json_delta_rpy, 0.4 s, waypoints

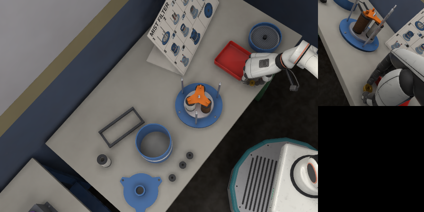R 374 -329 887, 2 -2 -100, 98 18 2, 8, tips 22 46 176, 23 86 178, 9 63 89, -15 60 79, -31 59 72. Camera 474 298 2308, 18 -27 -95, -95 -29 -9

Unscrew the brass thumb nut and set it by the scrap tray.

{"arm": {"position": {"x": 1.5, "y": 0.1, "z": -4.3}, "grip": 0.00, "thumb": {"thumb_x": 0.4, "thumb_y": 13.7, "thumb_z": -4.0}, "index": {"index_x": 2.0, "index_y": -14.5, "index_z": -4.3}, "middle": {"middle_x": -0.1, "middle_y": 0.1, "middle_z": 0.1}, "ring": {"ring_x": 0.5, "ring_y": -0.2, "ring_z": -0.1}, "little": {"little_x": 0.7, "little_y": -0.1, "little_z": 0.2}}}
